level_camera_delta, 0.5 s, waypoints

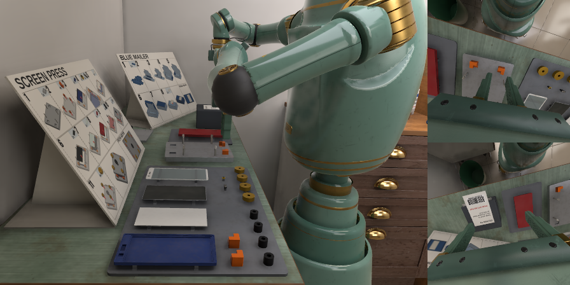R 28 151 1179, 0 100 0, 5 0 -100, 110. L 46 256 879, -1 100 0, 10 1 -99, 30. Base. Camera 334, 2 31 95, 100 -5 0

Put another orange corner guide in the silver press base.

R500500500500500500500 L502503297499502499500 B500500500
